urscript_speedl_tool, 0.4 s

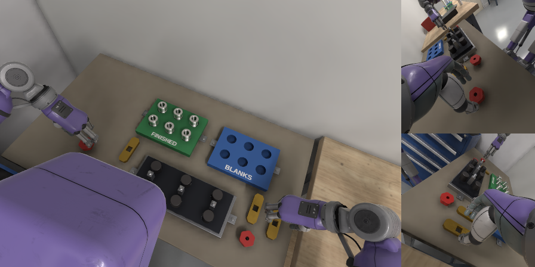R 258 648 102, 1 100 0, -91 0 42, 45, tips 15 17 125, 24 76 125, 6 76 125, -10 40 66. L -311 648 332, 0 100 0, -91 0 41, 54, tips 15 -13 124, 24 -81 125, 6 -81 126, -10 -40 66. Camera 709, 6 87 48, 100 -7 0

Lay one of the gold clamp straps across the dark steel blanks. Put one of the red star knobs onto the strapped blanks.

speedl(in_tool([-0.005, 0.005, 0.075, -0.01, 0.00, -0.04]), a=5) # right
rq_move(135) # right
set_thumb([0.000, 0.000, 0.000]) # right
set_index([0.000, 0.000, 0.000]) # right
set_middle([0.000, 0.000, 0.000]) # right
set_ring([0.000, 0.000, 0.000]) # right
speedl(in_tool([0.001, 0.003, 0.054, 0.00, 0.00, 0.04]), a=5) # left
rq_move(112) # left
set_thumb([0.000, 0.000, 0.000]) # left
set_index([0.000, 0.000, 0.000]) # left
set_middle([0.000, 0.000, 0.000]) # left
set_ring([0.000, 0.000, 0.000]) # left
